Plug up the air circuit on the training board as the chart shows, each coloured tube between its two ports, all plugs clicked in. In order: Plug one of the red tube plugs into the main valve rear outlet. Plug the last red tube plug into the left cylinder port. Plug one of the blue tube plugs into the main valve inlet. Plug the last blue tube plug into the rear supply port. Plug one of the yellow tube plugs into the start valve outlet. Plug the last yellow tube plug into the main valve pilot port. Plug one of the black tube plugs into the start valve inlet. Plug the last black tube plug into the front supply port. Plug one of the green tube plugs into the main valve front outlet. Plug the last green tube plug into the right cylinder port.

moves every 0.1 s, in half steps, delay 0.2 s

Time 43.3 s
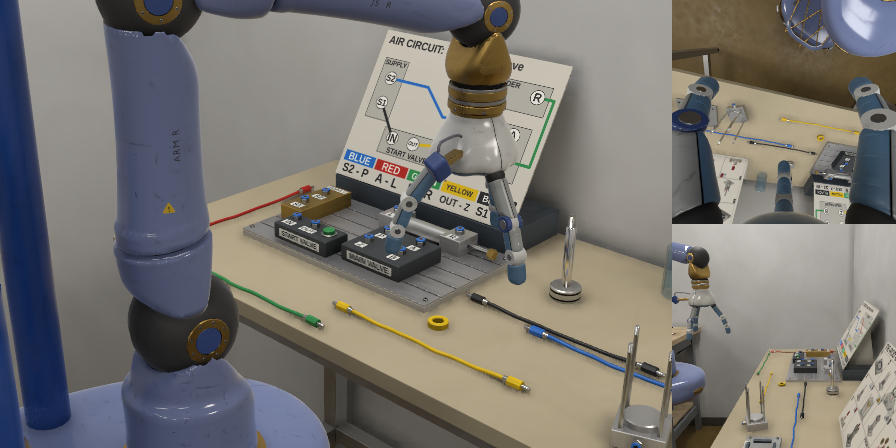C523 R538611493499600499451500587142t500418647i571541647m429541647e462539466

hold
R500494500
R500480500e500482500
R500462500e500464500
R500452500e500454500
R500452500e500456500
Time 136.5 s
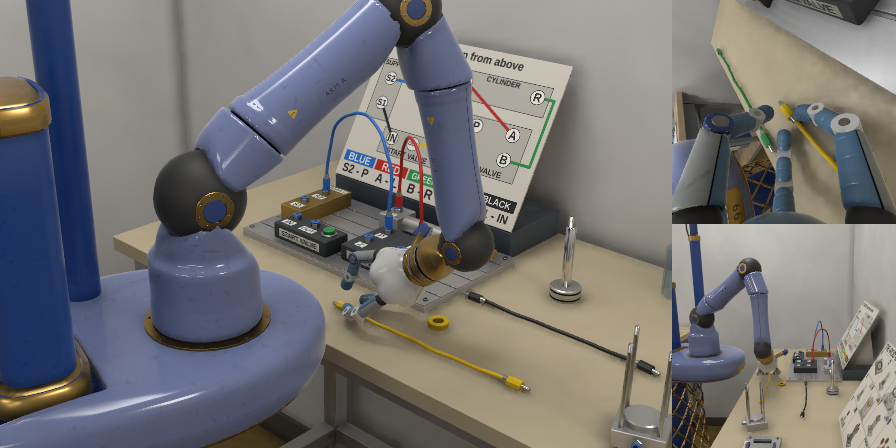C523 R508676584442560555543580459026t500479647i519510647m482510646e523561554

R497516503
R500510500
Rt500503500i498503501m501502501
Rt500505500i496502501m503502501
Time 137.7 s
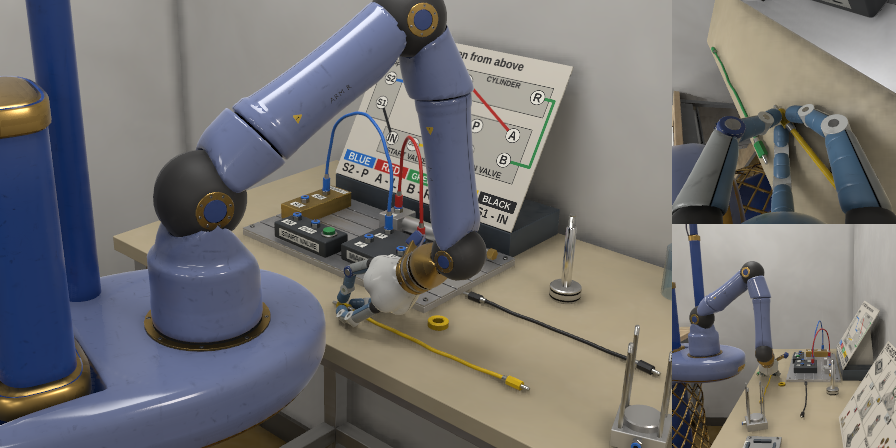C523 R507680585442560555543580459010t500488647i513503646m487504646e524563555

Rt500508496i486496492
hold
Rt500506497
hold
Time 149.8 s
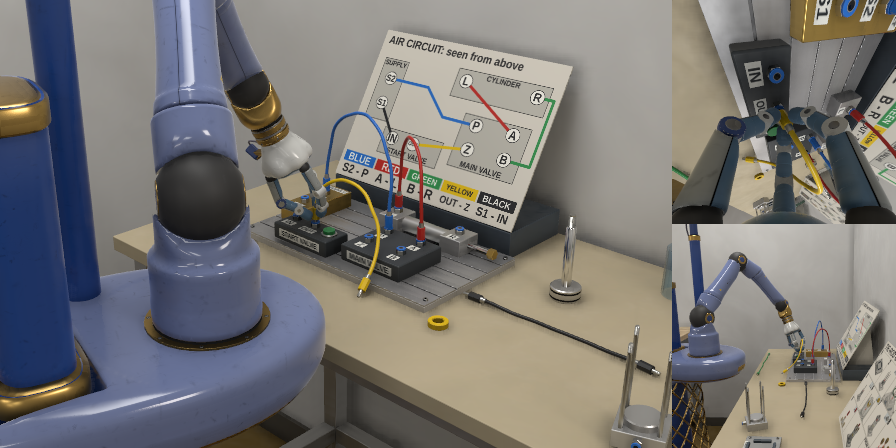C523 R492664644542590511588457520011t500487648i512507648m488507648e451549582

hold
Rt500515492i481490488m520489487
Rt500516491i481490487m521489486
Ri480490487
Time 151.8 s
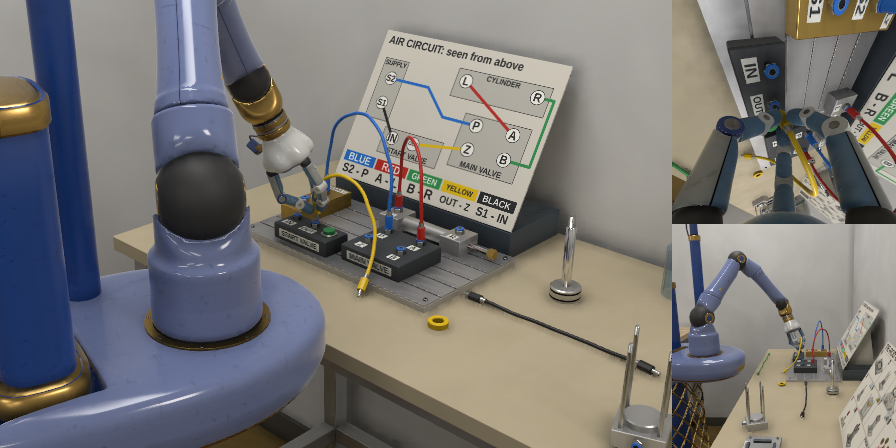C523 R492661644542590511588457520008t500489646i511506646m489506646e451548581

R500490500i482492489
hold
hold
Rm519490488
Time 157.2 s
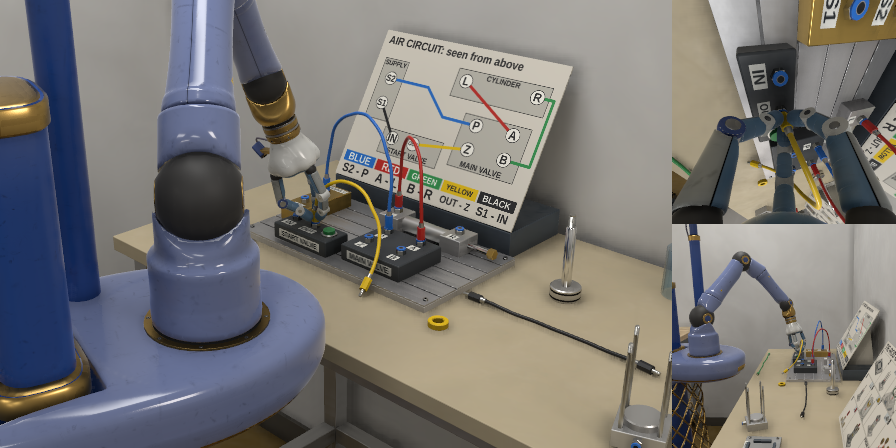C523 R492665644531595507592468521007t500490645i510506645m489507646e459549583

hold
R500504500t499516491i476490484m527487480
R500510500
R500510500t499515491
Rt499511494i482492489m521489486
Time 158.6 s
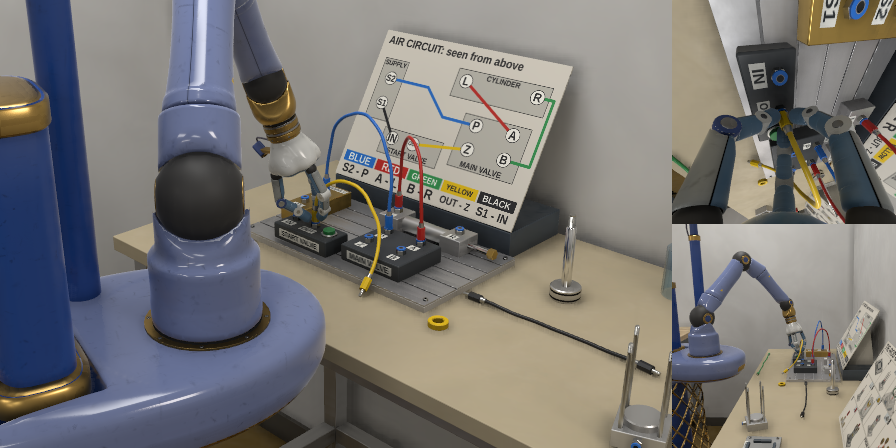C523 R492665644531595507593469521018t500484646i514509646m485509647e459549583

R500496500i501500500
R497482500i500499500
R495464497i499499500m501499500
R495442491500496503500t500504499i495497498m505497498
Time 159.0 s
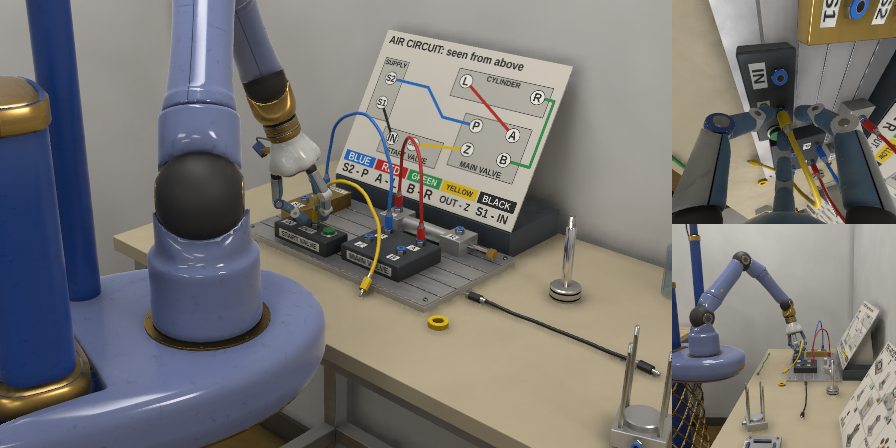C523 R492665644531595507593469521026t500479646i518511647m482511647e459549582

R497426484500492506500t500501500i499499500m501499500
R512416468496484514500t500503499i496498498m504498498
R529414451493476522500t500499501i501501501m499501501
R548428436489468528500
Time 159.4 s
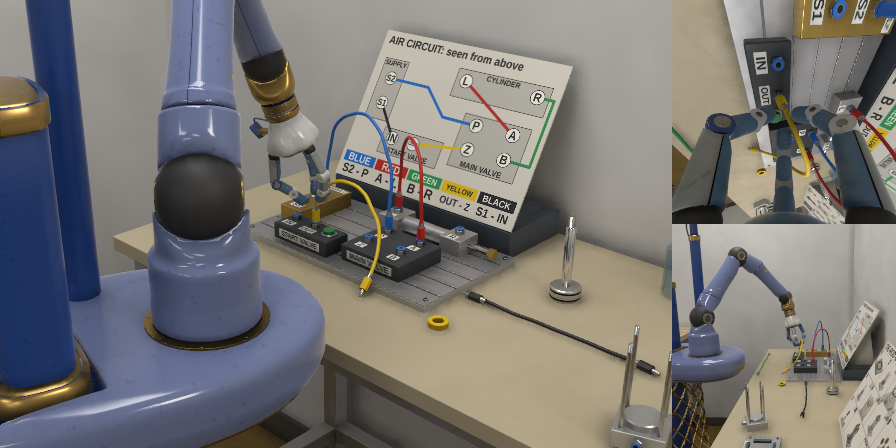C523 R491652641528596508592471525021t500481646i516509646m484509646e462540572

R557450428486464530500m498501501
R563492425482462531500
R563528425481462530500
R561556427479464528500
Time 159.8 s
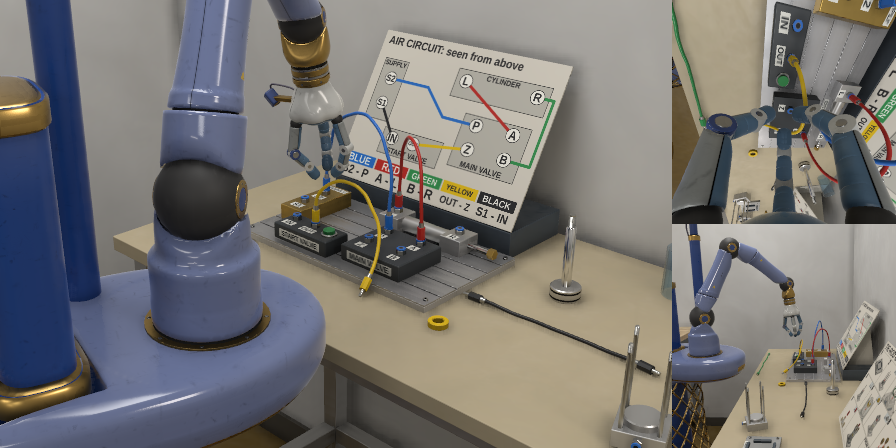C523 R500639628507600505587491548022t500480647i516510647m484510647e473535559

R555564429480466525500
R547566441481470521500
R536562453483476517500
R524558466486482512500
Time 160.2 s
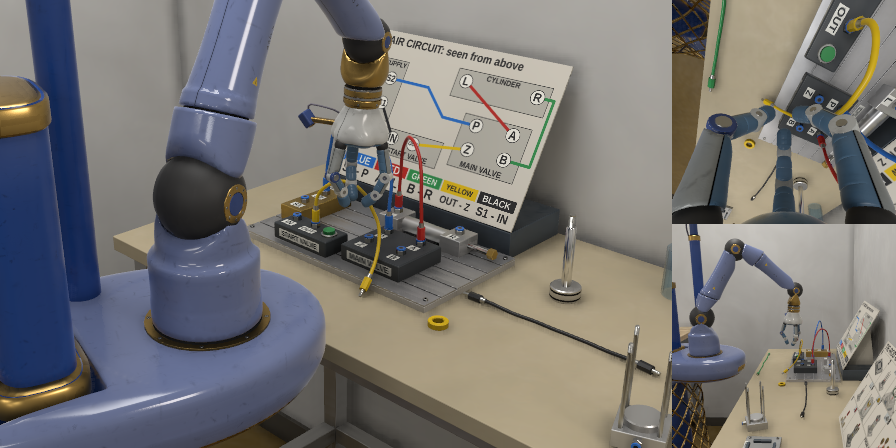C523 R512650612489599490572515568023t500480647i516510647m483510647e486540564

R513552475491486508500
R504544486495490504500
R500532494497494503500
R500518497
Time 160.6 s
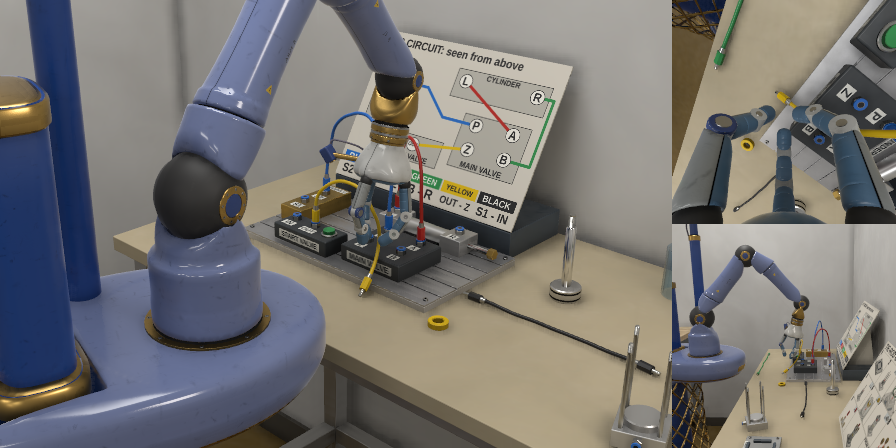C523 R516662606482596480561527575023t500480647i516510647m483510647e493547570

hold
hold
hold
R497510500
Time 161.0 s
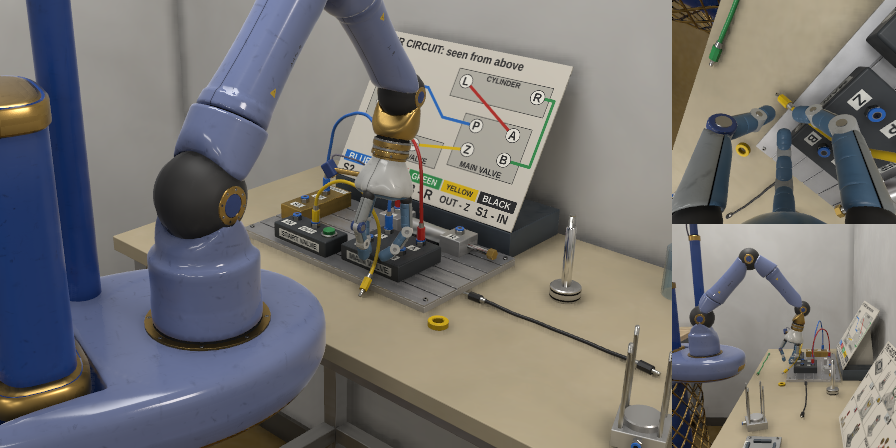C523 R516666605482596479559528576023t500480647i516510647m483510647e494548571

R495522497500502500500
R495532494
R495536491502502499500
R495536491502502499500
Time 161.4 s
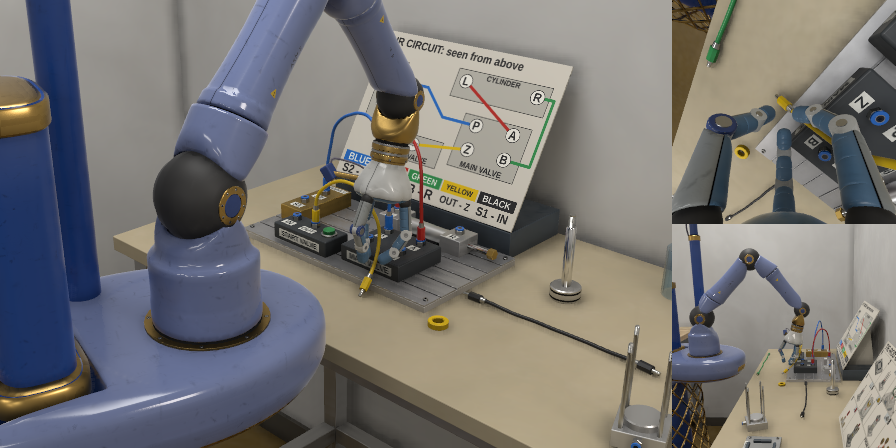C523 R515669605482596479560528575023t500480647i516510647m483510647e495550572

R495532491
R496524493
R499516496
R500508500500500500500m499503501
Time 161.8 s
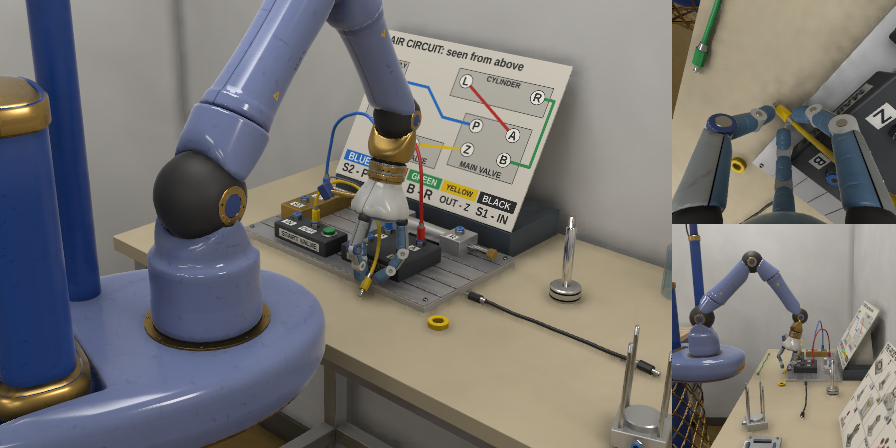C523 R514676603482596480561527575022t500480647i516510647m483508646e497552574

R500506500
Rt500506500i496499501m502502502
hold
Rt500506500i495499500m502501502
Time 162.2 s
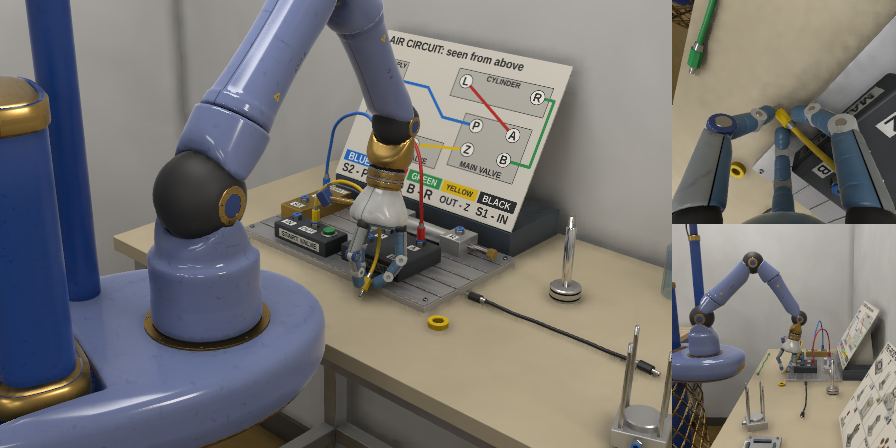C523 R514677603482596480561527575020t500480647i516508646m485506645e497552574

Rt500506499i494498499m503501501
Rt500504498i494498497m504501498
Rt500507496i489495494m510498495
Rt500511493i484492490m515494491
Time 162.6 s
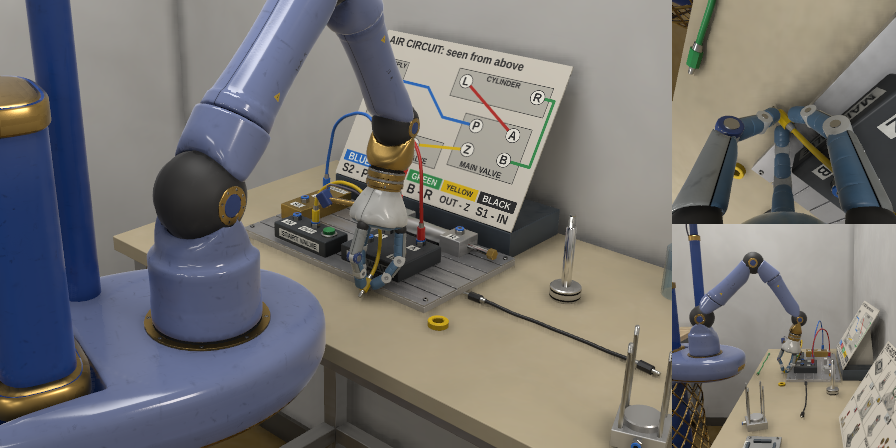C523 R514677603482596480561527575011t500487647i513506647m487505646e497552574

Rt500510494
hold
Rt500507496
hold
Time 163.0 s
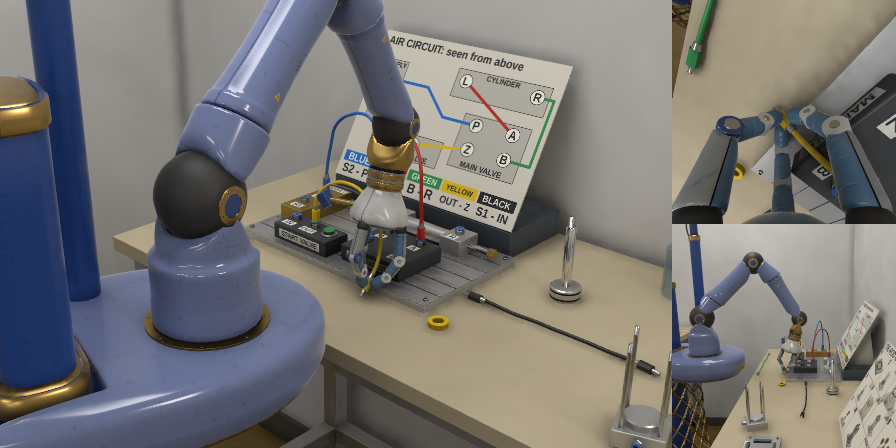C523 R514677603482596480561527575008t500490645i511505646m488504645e497552574

Rt500507497m515495492
hold
R500490503
R501470504502500499500
R501446507505496496500i485494491
R498424510506494495500
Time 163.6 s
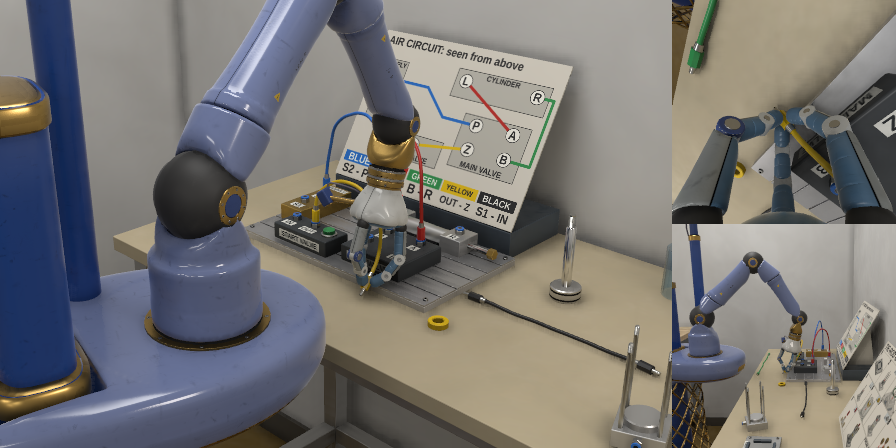C523 R514675603482596480561527575008t500490645i512505646m488504645e496551573

R497412518513488491500
R498410528524478485500i485494492
R499426535530470480500
R500452537534466479500
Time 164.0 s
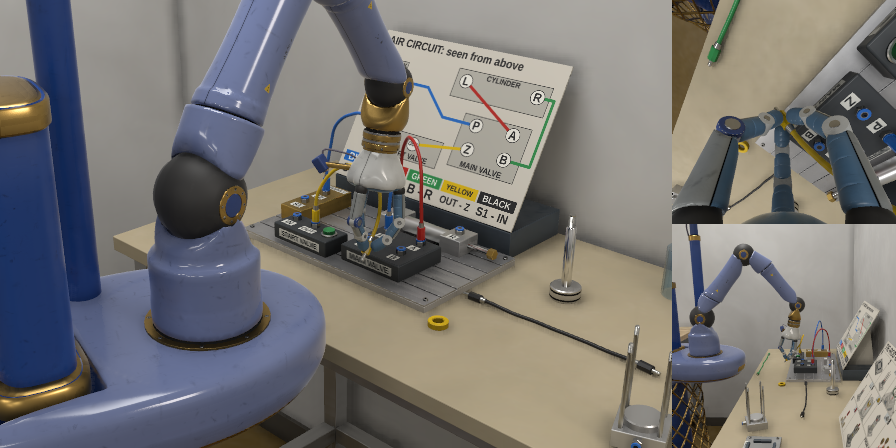C523 R514658607491599489555514582008t500490645i511505646m488504645e488540563

R501474538538466480500m516495492
R503484537541466483500t500506497
R503490537542466488500i484495492
R504494536542466490500i484495491m516496491
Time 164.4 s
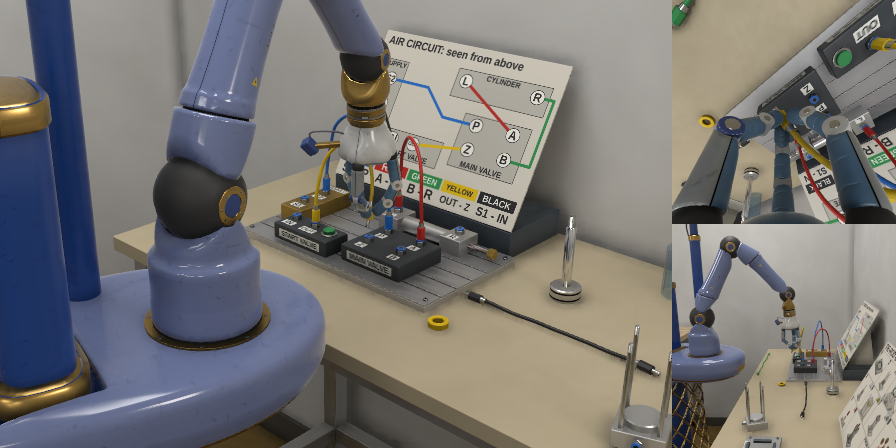C523 R515650616504599515533484593008t500490645i511505646m488504645e482534553

R506500532540470492500
R506508526537472494500
R507522520531476497500
R505534515527480498500
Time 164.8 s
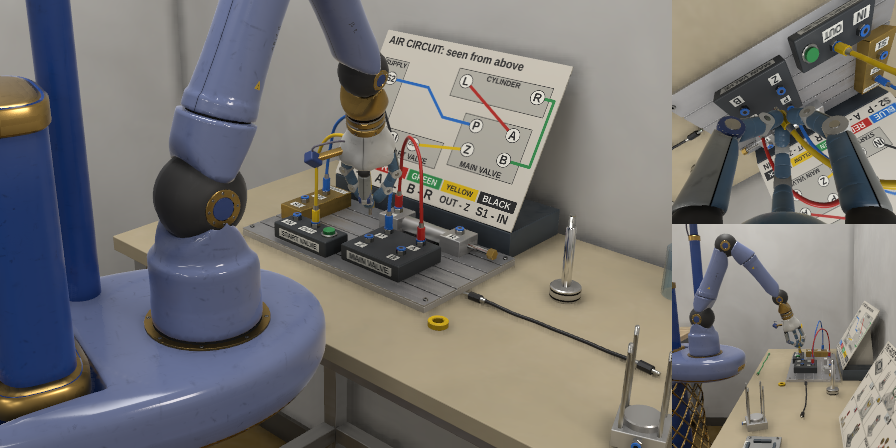C523 R515650624504590543510457590007t500490645i511505646m488504645e489534546

R502538509521486500500
R501534504514492501500
R501526502508496501500
R500512500504498502500
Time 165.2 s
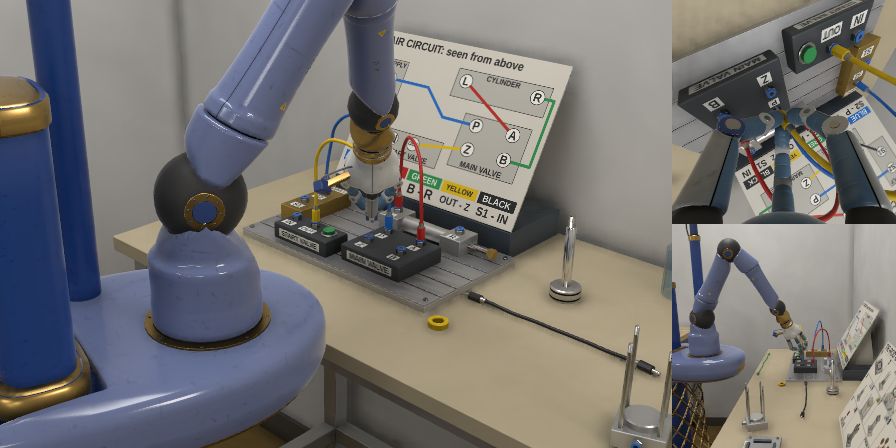C523 R516657626500583555500445583007t500490645i511505646m488504645e508542540

hold
R500500500t500505497
Ri483495491m517497491
R500502503
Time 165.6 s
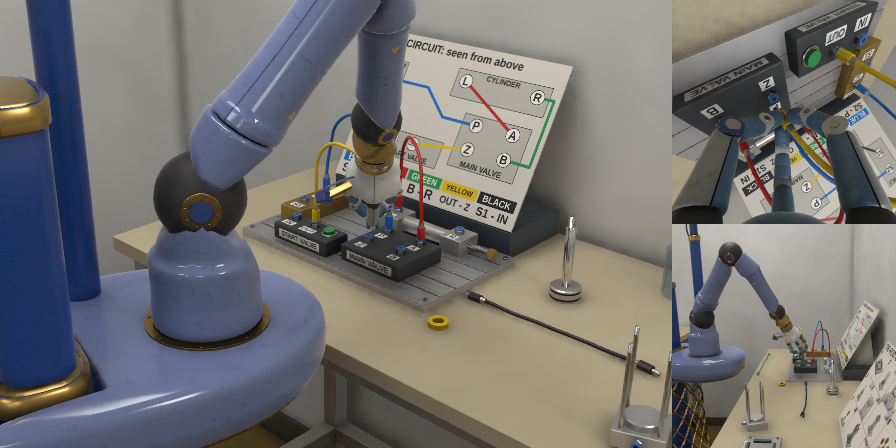C523 R516659626499582557500443582007t500490645i511505646m488504645e511544539

R498506504497500505500t500505498m516497491
R500508506i484496491
R498506504
R500500500498500501500t500504498i483495491m517497491
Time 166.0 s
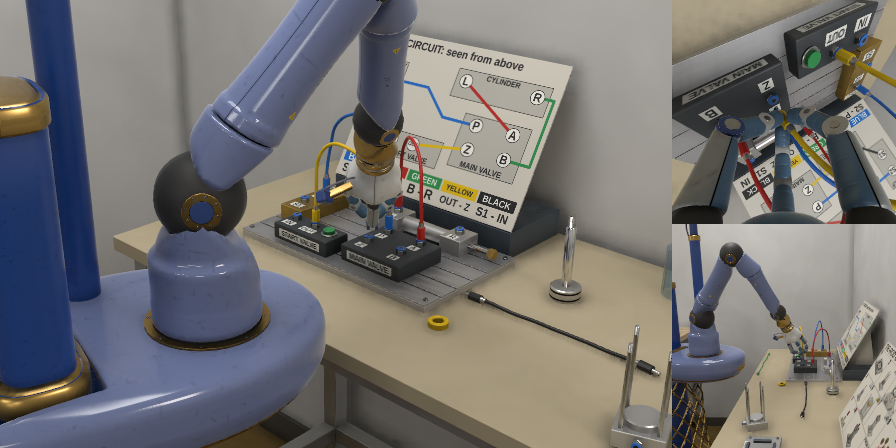C523 R516660627496583556501444583007t500491645i511506646m488505645e512545540

Ri483495491
hold
hold
R497506500
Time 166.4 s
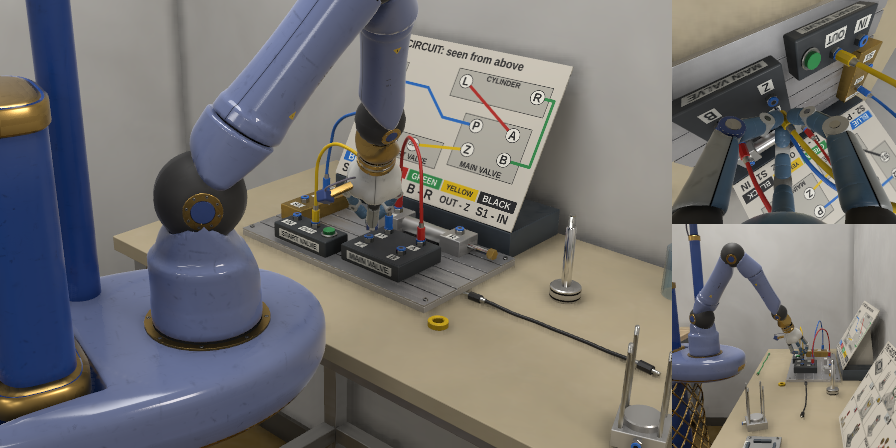C523 R516660627496583555502445583007t500491645i511506646m488505645e512545541

R494510500
R496510501i483496491
R498508501t499503498
R500508500
R500508500
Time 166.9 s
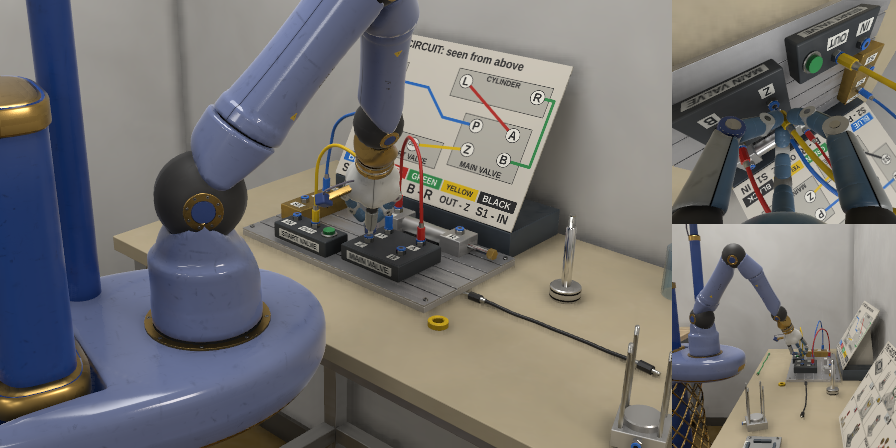C523 R515662627496583555502445583007t500491645i511506646m488505645e513546542

R500506500t499503499
Rt499503499
hold
hold
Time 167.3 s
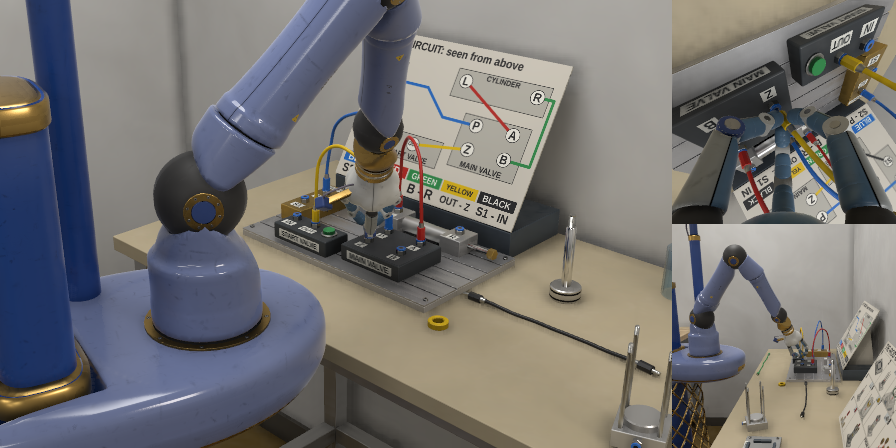C523 R515663627496583555502445583007t500491645i511506646m488505645e514547542

R500504500t499502499
R500506500t499502499m518497491
Rt499502499
hold
hold
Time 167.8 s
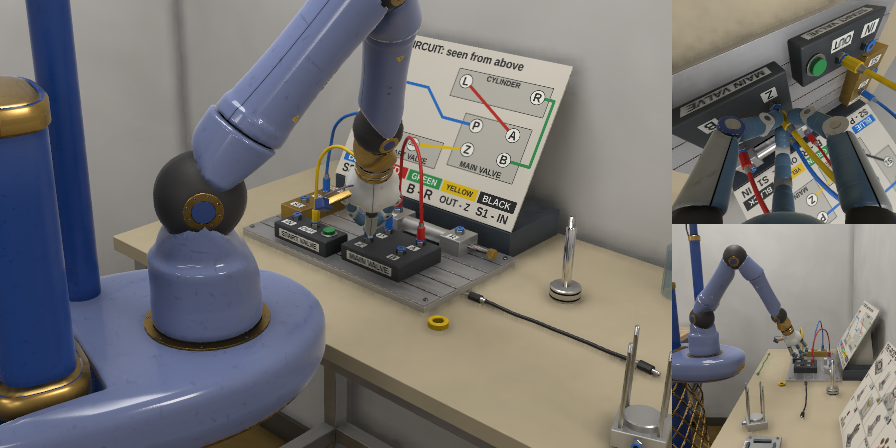C523 R515663627496583555502445583007t500491645i511506646m488505645e514547542

hold
R500508503t499507497i476492485m525493484
R500512503t499509496i474490483m527492482
R501514502t499509496
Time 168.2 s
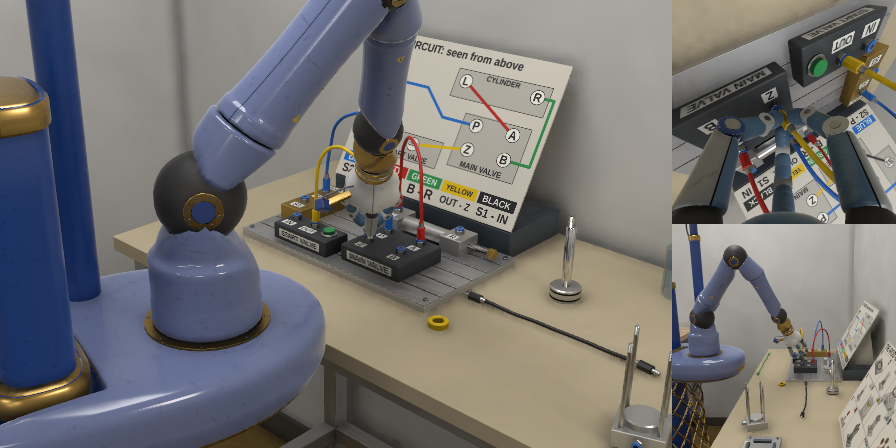C523 R515664627496583555502445583007t500491644i511506646m488505645e514547543

R500514500t499507496i474490482m526492483
R500516503t499507496i474490483
R500518503t499506497
Rt499506497
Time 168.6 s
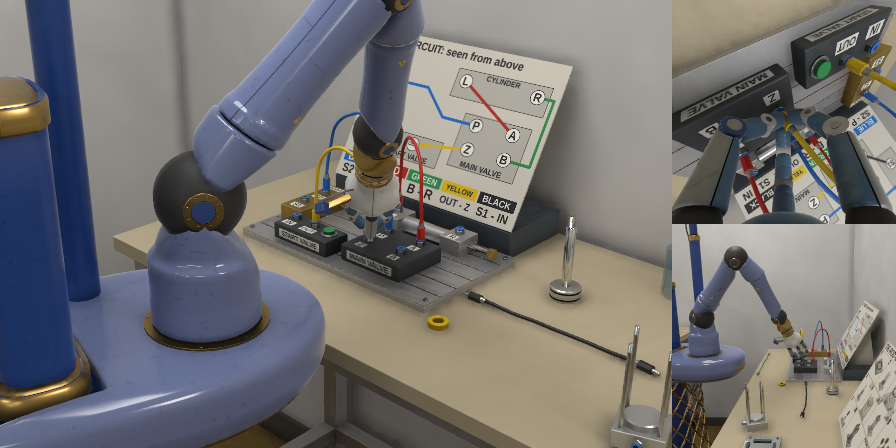C523 R515665627496583555502445583006t500493644i511507646m489506645e516549543

hold
R498512504t500512492i478486484m521489486
hold
R498510504
R501500504
R501492504
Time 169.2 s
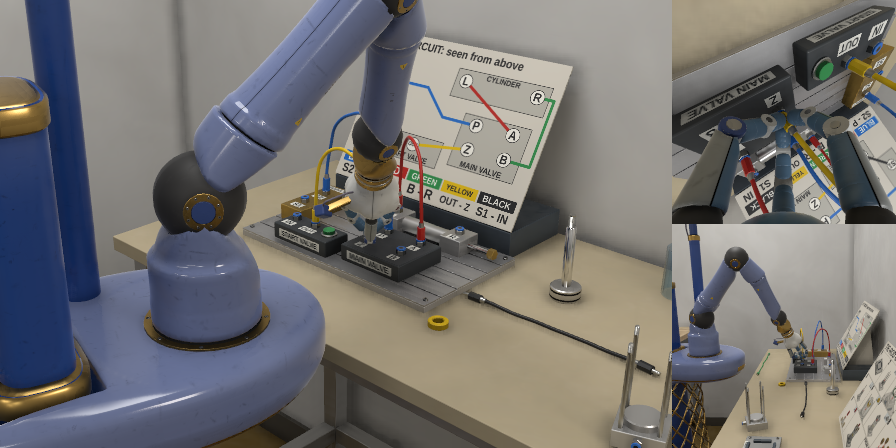C523 R515666627496583556502444583005t500494643i511506645m488505644e516549543

R500492503
Ri478490485m521491487
hold
hold
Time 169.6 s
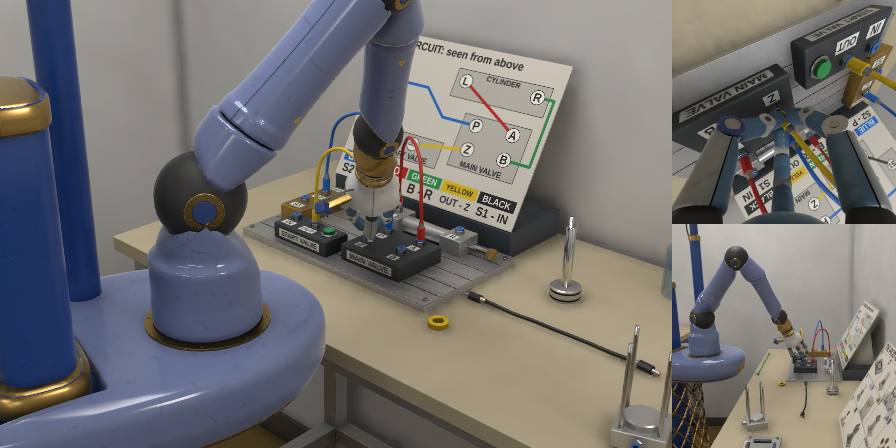C523 R515665627496584555502445584006t500492644i511504645m488503644e515548543

R501494502
R501492502
hold
hold
hold
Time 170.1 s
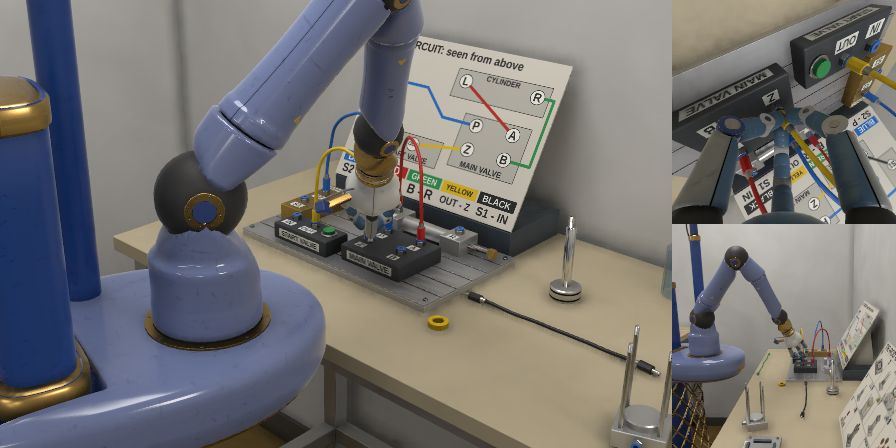C523 R515665627496584555502445584006t500491644i511504645m488503645e515548543

R500504500
R498512501t500515491i477492486m521493487
R498512501
R498510501t500510495i483492490m517493491
R498504501t500502499i494496497m506497497
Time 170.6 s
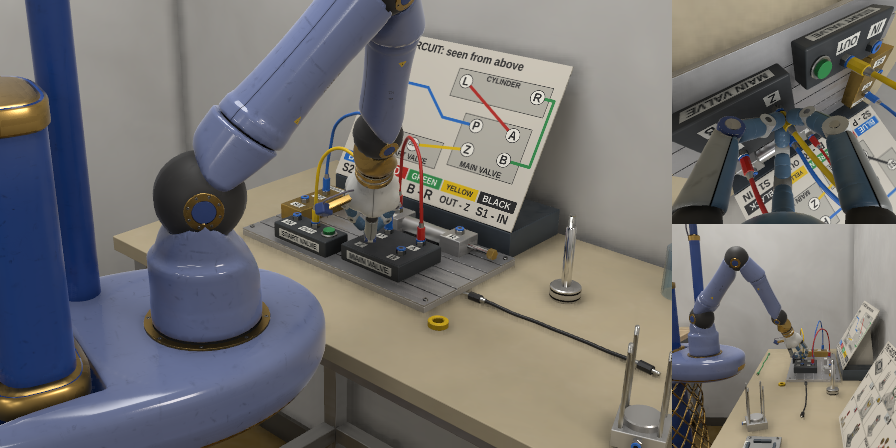C523 R515665627496583555502445583005t500493643i511506646m488505645e516549543

R498500501t500498501i500499500m500499500
R498500501t500498500i501500500m499500500
Rt500498500i501500500m499500500
Rt500498499i502501499m499501499
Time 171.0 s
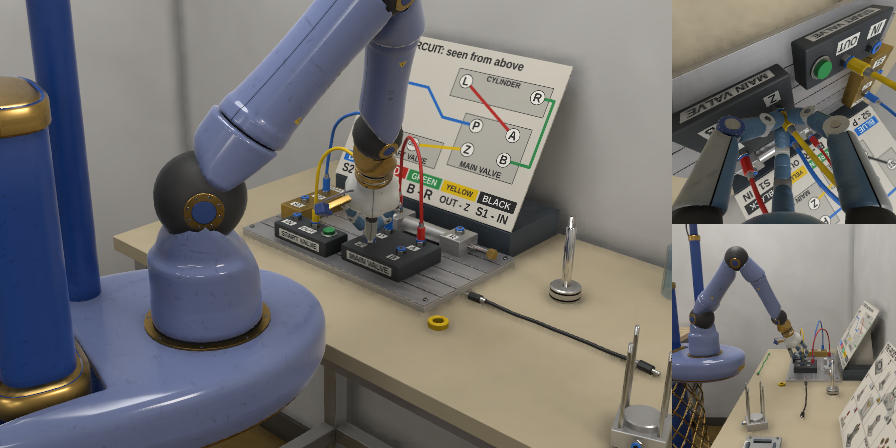C523 R515665627496583555502445583010t500491644i513506646m486505645e515548543

Rt500494501i505503500m496503500
Rt500490502i505504500m495505501
Rt500491503i504503501m495506502
Ri502502501m499503501
R502496499
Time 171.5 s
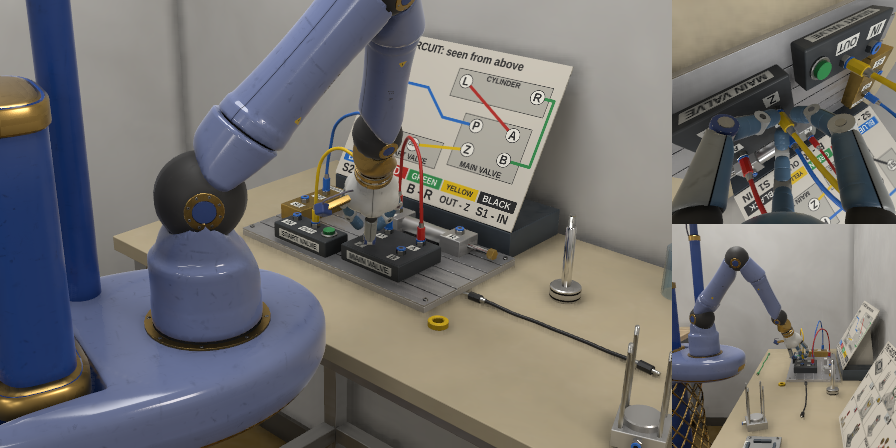C523 R515665627496583555502445583022t500483645i517509646m482508646e515549543

R499482493
R500466484
R501452467496508498500
R502446453490516501500
